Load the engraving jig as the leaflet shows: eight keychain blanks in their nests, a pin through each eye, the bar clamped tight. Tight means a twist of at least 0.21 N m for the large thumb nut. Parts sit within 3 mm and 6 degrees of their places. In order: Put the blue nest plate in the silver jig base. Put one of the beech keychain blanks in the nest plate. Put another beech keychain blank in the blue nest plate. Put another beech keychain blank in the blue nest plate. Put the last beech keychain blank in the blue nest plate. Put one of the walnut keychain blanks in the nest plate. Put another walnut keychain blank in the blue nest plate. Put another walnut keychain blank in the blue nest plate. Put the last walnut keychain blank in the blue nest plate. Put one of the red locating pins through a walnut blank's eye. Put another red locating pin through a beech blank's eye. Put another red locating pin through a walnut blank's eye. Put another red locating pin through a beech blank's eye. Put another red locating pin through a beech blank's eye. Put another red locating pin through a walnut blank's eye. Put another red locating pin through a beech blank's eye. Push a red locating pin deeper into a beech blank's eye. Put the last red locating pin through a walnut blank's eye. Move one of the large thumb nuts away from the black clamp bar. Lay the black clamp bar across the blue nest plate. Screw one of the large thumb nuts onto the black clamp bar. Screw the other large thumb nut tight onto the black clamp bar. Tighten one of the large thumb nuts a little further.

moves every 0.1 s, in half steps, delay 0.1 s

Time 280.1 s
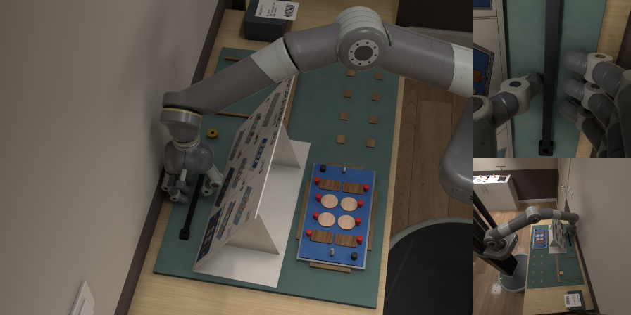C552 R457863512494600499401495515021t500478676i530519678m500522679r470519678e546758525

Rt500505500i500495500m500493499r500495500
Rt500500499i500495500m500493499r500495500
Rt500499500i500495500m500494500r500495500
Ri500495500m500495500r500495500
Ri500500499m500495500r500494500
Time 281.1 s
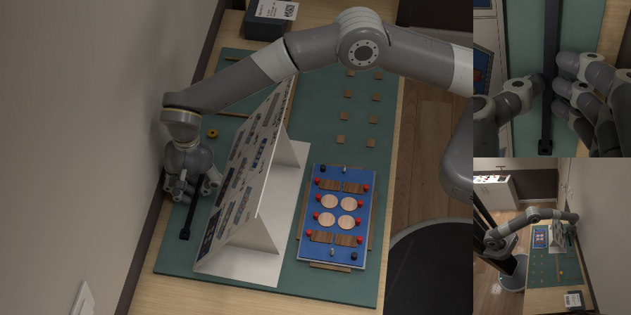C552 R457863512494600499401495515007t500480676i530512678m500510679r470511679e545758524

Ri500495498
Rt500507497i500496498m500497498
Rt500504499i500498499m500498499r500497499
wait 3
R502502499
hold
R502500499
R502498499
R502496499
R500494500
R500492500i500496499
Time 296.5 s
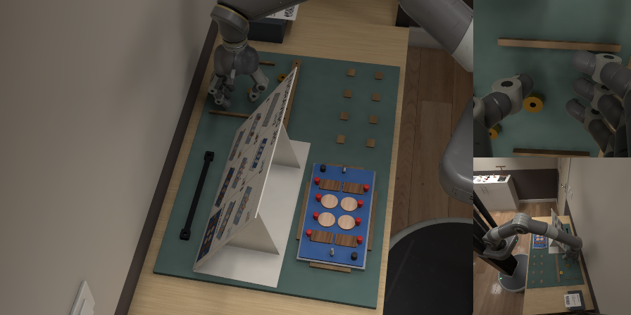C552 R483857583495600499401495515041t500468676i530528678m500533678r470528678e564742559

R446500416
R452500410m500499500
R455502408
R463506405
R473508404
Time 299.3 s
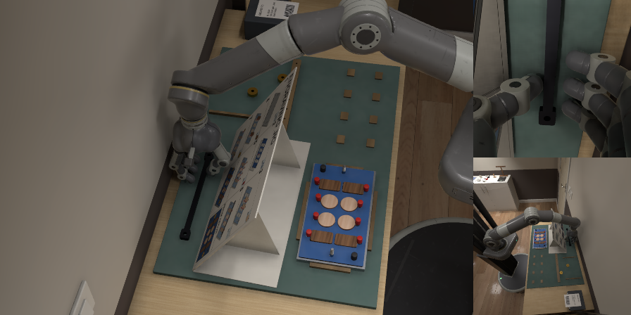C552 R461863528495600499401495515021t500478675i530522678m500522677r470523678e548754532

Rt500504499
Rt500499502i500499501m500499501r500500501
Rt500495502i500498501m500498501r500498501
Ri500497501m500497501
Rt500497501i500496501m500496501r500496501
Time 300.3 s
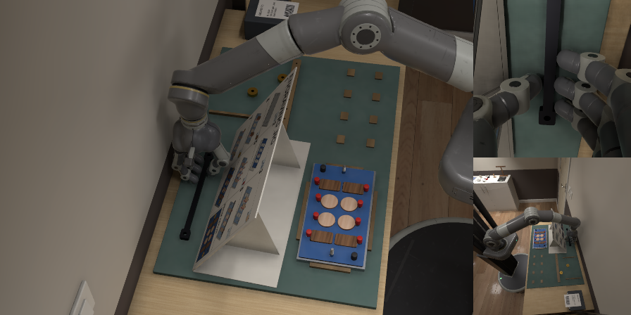C552 R461863528495600499401495515012t500477676i530513679m500512679r470514678e548754532

Ri500494500m500500499r500495500
Rr500495500
Rt500503499i500498498m500498499r500500499
Rt500506498i500497498m500495499r500500499
R502502499500500500500t500509497i500496498m500494499r500499499
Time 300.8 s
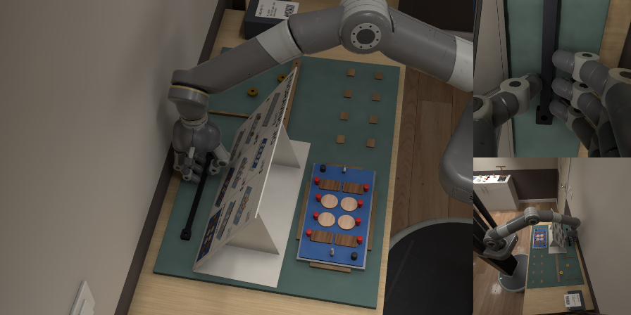C552 R461863528495600499401495515008t500477676i530509679m500509678r470509678e548754532

Rt500507498i500496498
Rt500504499i500497499m500497499r500499500
Rt500503499
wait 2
Rt500504499i500497499
Rt500503499
hold
Rm500497499
R501502502
R500502504
R502500511
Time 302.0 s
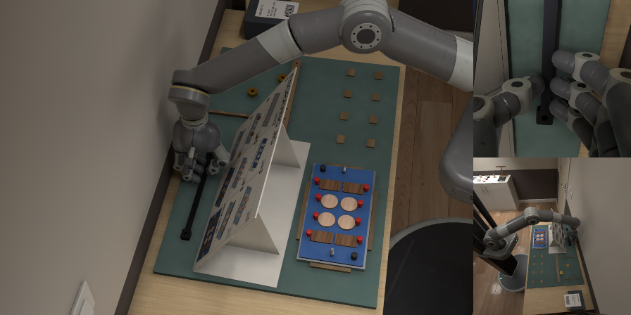C552 R461863528495600499401495515005t500480675i530509678m500508678r470509677e548754532

R505500523
R508502535
R508502547
R507504557
R510504562
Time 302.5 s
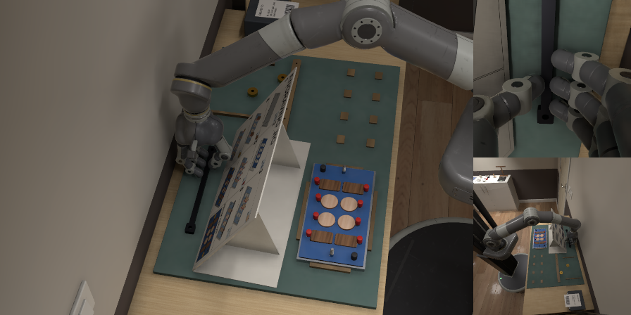C552 R462863534495600499401495515005t500480675i530508678m500508678r470509677e549753535

R512504565
R514504564
R514504562
R512504554
R509504546
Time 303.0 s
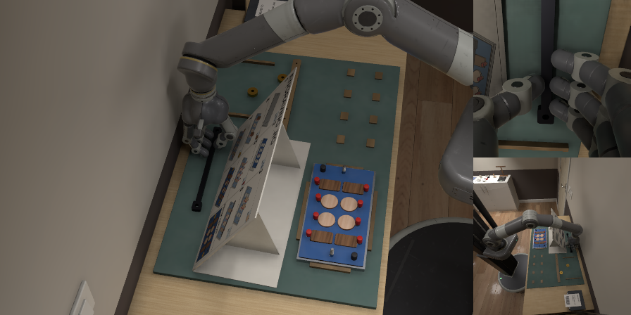C552 R465863550495600499401495515005t500480675i530508678m500508678r470509677e551752543

R505504539
R504504530
R503504520
hold
hold
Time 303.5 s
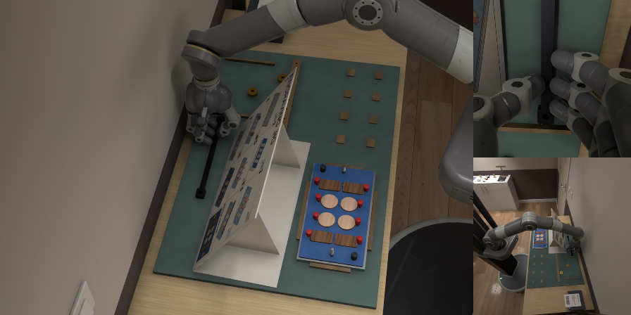C552 R467863558495600499401495515004t500480675i530508678m500508678r470509677e552752547

hold
R502504511
R503504517
R502504515
hold
hold
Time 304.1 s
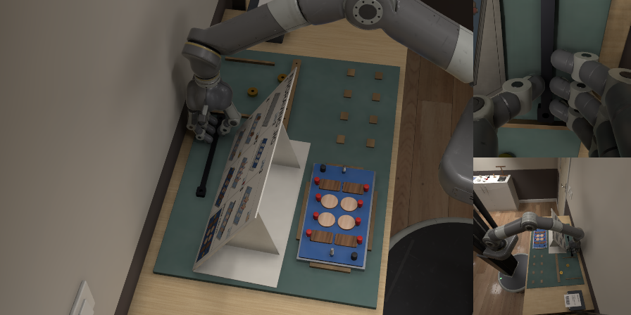C552 R467863560495600499401495515004t500480675i530507678m500507678r470509677e553752547

R500502504t500502500i500499500
R500500504t500501500m500499500
R500496504t500499500i500501500m500501500r500501500
R500490504t500498500i500502500m500502500r500503500
R504478507t500496500i500504500m500504500r500504500
R510468508501502502500t500492500i500512500m500512500r500512500
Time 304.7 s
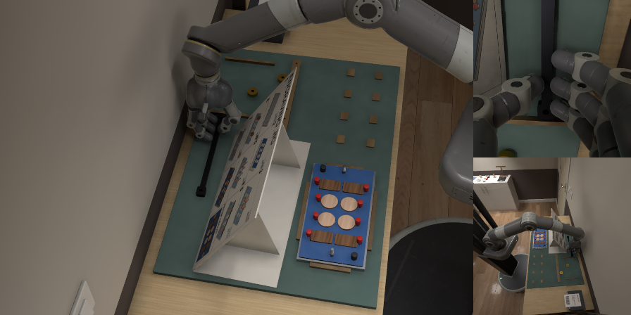C552 R467861560495600499401495515007t500478675i530509678m500509678r470510677e553751547

R524464520499516503500t500494500i500514500m500514500r500512500
R540468534498532501500t500497500
R546472547500548500500t500501500
R544478548500560500500e532466511
R534486540500574500500
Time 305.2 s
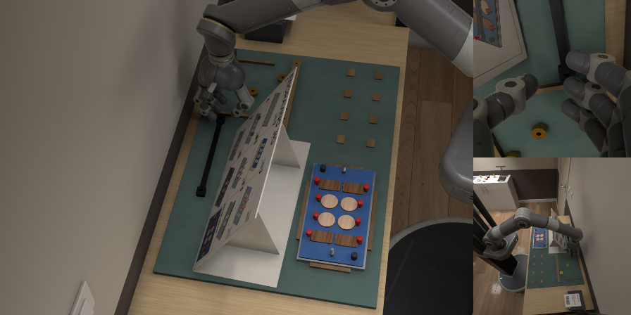C552 R475853567493600501408494538026t500473675i530522678m500522678r470522677e560742549

R521492534500588500500
R513496525500594500500r500501501
R510496520502596499500
R508498514502598499500
R502500508500598500500
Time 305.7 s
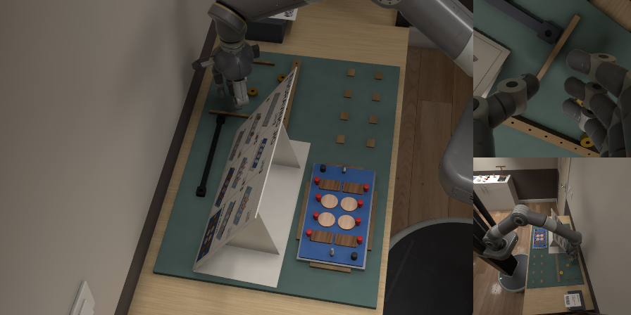C552 R481851576497600506475493597026t500474675i530523678m500523678r470524678e563738546

R499504503500596500500
R498504501500596500500
R497504499500594500500
R497504499500594500500
R497504499500594500500
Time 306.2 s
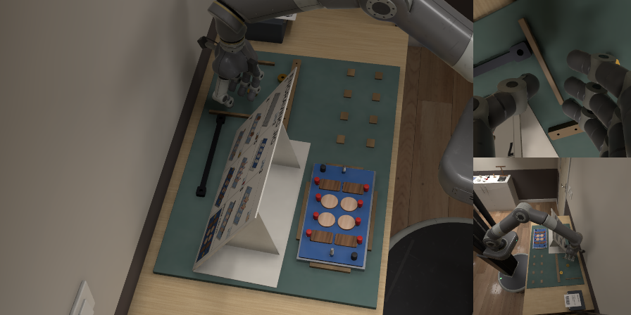C552 R479851576503600506564494577026t500474675i530523678m500523678r470524678e559739539

R499504498500592500500
R500504500502582499500
R500504500502566499500
R499502498500538500500
hold
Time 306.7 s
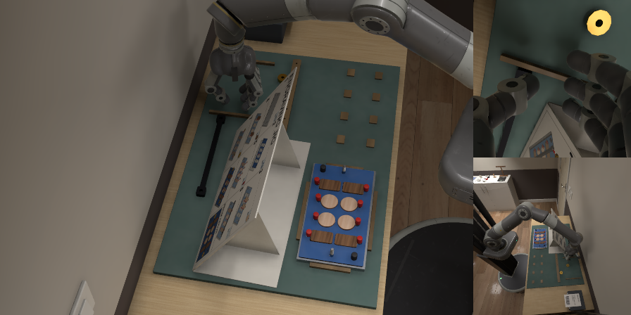C552 R478853577506600503599493512026t500474675i530523678m500523678r470524678e556742531

hold
hold
Rt500500501i500501500
Rt500491504i500514504m500510503r500514503
Rt500469507i500547505m500531506r500547504
Rt500448504i500576493m500547504r500576493
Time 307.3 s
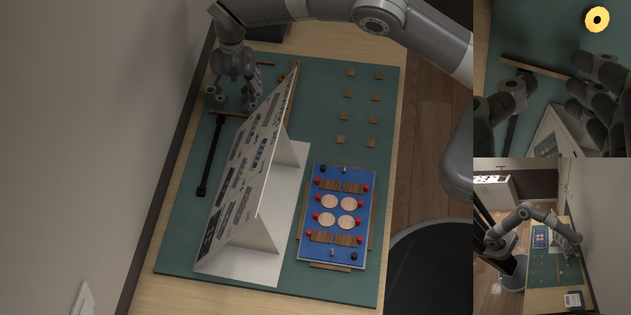C552 R478853577506600502599493511036t500470678i530532681m500529680r470532681e556742531

Rt500444497i500580477m500555497r500580477
Rt500462494i500555475m500539494r500555475
hold
Rt500488496i500510491r500510492
Rt500493497
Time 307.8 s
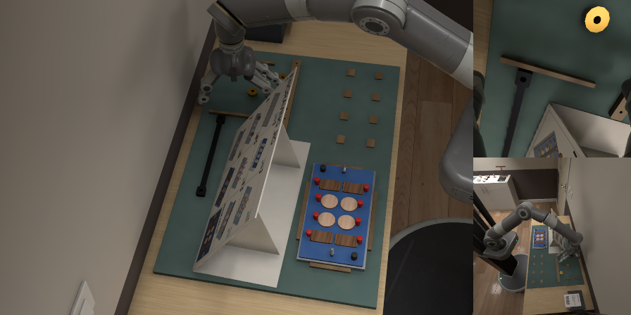C552 R478853577506600502599493511152t500412678i530622660m500589679r470622659e556742531

Rt500501499m500496500r500502498
R497502499t500511500m500488500
R496504498t500511500
R493504497t500510499i500501500m500490499
R492504495t500508499m500490499
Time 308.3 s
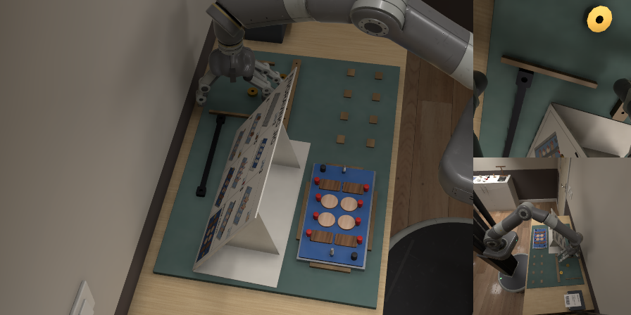C552 R478853577506600502599493511139t500417677i530624657m500579679r470625657e555743531

R491508494t500507499m500489499
R489510493t500506500m500488500
R488510491t500507500m500488500
R488510491t500508500m500487500
R488510491t500508500m500488500
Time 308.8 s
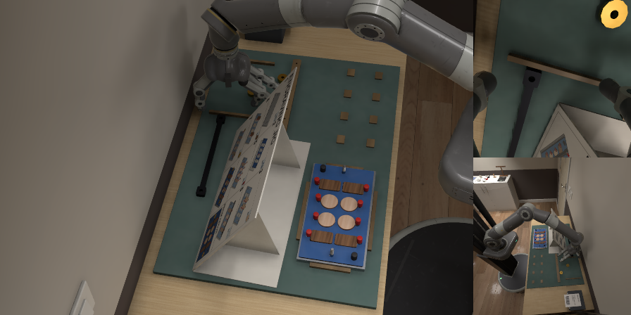C552 R475856574507600502599493511109t500429676i530625657m500560678r470625657e553745531

R486510492t500509500m500488500
R486510492t500509500m500488494
R488510491t500509500m500488489e495508503
R489510493t500510500m500487484
R491508494t500510500m500489488
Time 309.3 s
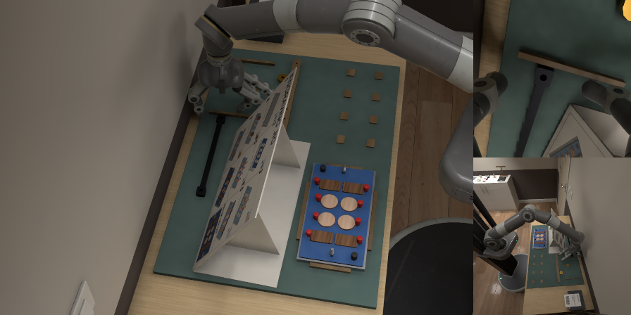C552 R471858572507600502599493511076t500440676i530625657m500540670r470625657e551749531

R492508495t500510499m500489493
R492504495t500511493m500491498
R496502498t500512488m500494500
Rt500512484m500496500
Rt500512488
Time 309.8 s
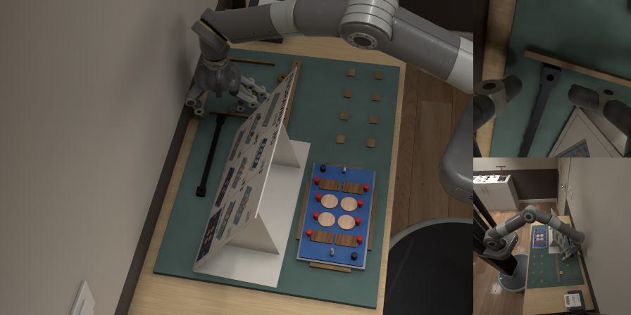C552 R469860571506600502599493511044t500458668i530625657m500526660r470625657e550751530

Rt500509493
Rt500507498
Rt500505500
Rt500497502
R500506500t500503500
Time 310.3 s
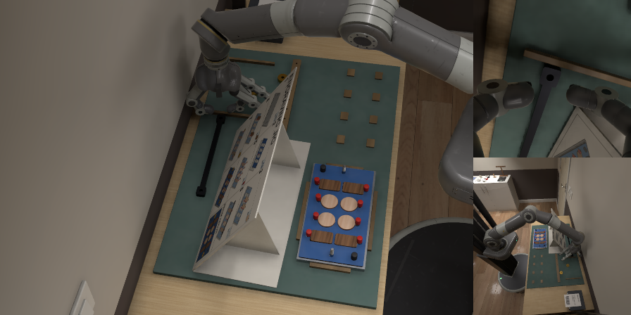C552 R469860571506600502599493511030t500471658i530625657m500524660r470625657e550751530

R502520499
R502526499
R500522500
R498516501
R498514501
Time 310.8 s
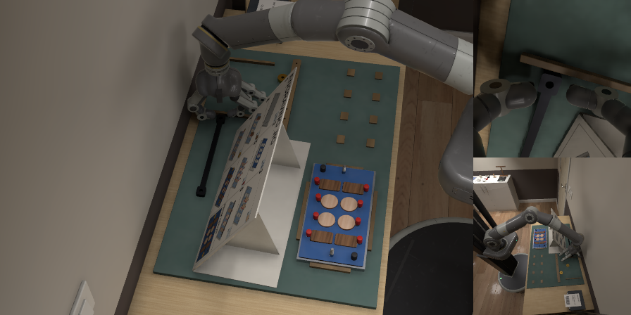C552 R469865571507600502599493511028t500473658i530625657m500524660r470625657e549753531

R500512500
hold
hold
hold
Rt500504500m500495500
hold
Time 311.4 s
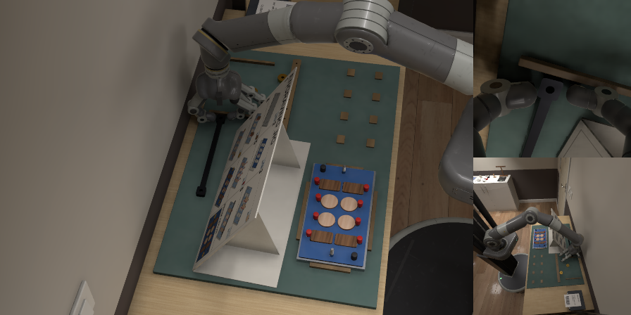C552 R469867571506600502599493511028t500473658i530625657m500524660r470625657e548754531

Rt500504500m500495500
Rt500504500m500495500
Rt500499500m500495500
Rm500495500
Rt500502498i500499501m500495497r500498501
Rt500505498i500495504m500494496r500493506
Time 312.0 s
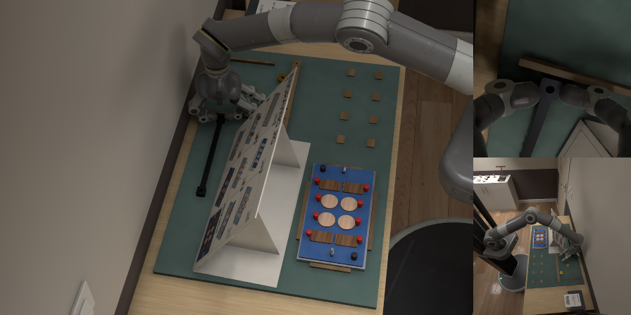C552 R469867571506600502599493511018t500475658i530625657m500516661r470624657e548754531

Ri500493506r500493506
Rt500507498i500493506m500491496r500493506
Rt500507497i500492506m500490495r500492506
R501498502t500508497i500493505r500492506
R501496502i500494504m500489494r500492505
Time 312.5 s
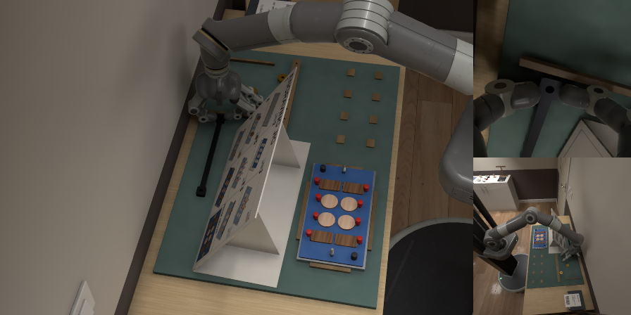C552 R469867571506600502599493511017t500476658i530617664m500517661r470615665e548754531

R500494500t500508496i500493505m500488493r500492505
R500490500t500509496i500492505m500486493r500493504
R500486500i500493504m500486493r500492505
R502482499t500510495i500495503r500492504
R502478499i500494503r500493503
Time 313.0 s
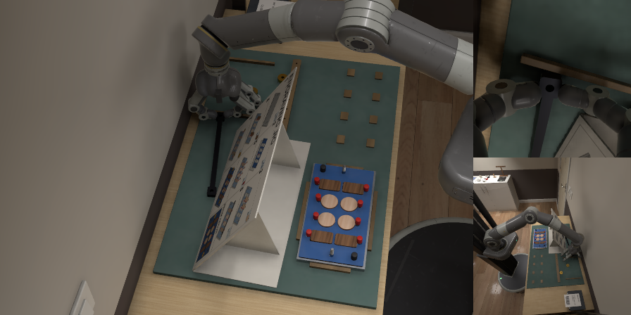C552 R469864571506600502599493511015t500477659i530604672m500516660r470603673e549753531

R500482500
R500492500i500496502r500496502
R500498500i500496502m500486492
hold
hold
R501494502500502500500i500498501
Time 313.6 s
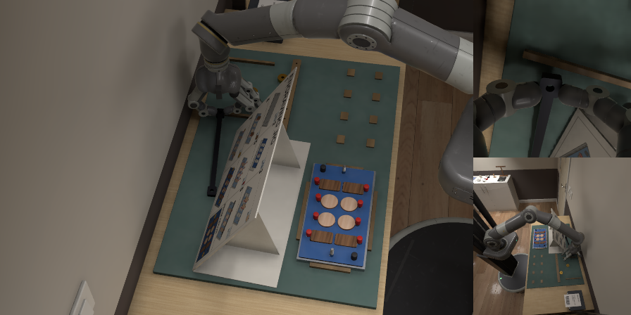C552 R469861571506600502599493511015t500477659i530597675m500516660r470595676e550751530

R501490506500506500500
R502490515500512500500
R503494524500516500500
R508498535500518500500
R512498547500516500500
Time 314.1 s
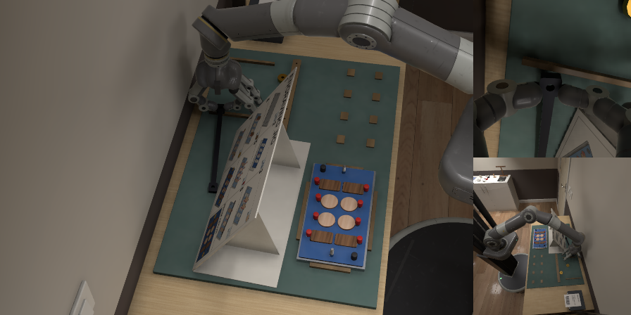C552 R470859574507600502600493502014t500478658i530596676m500516660r470595676e550751531

R515496559500514500500
R514498569500510500500
R514498576500506500500
R514498580
R515500582
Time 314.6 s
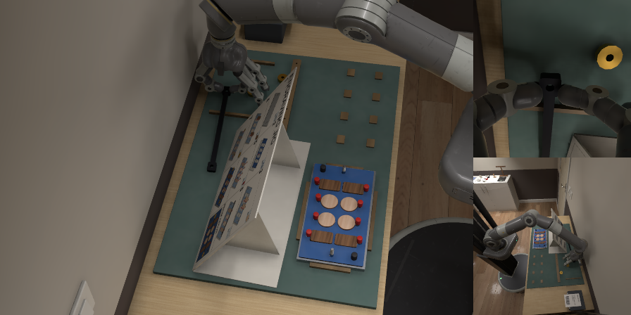C552 R473859591507600501599493490014t500478658i530596676m500516660r470595676e550754539

R517502581
R517500581
R516498579501502502500
R512500573
R511504564
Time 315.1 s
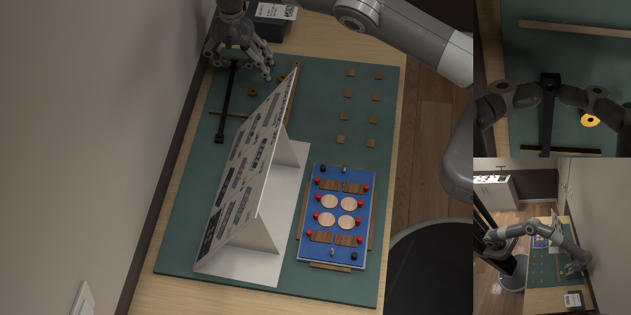C552 R478859614507600501599493489014t500478658i530596676m500516660r470595676e550760553

R510508550
R509512537
R506512522
R504514510
R500510504
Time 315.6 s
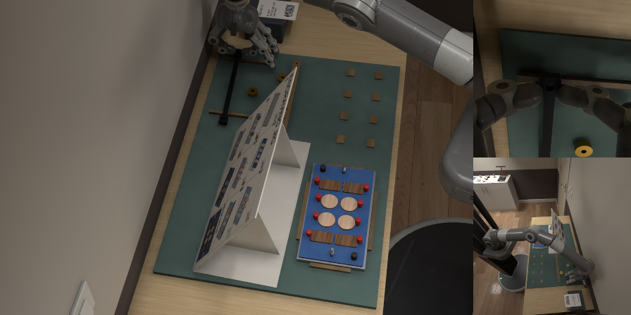C552 R480861626507600501599493489014t500478658i530596676m500516660r470595676e551766562

R501508502
hold
hold
hold
R500500500t500504498m500493497
R500502500t500500499m500499500
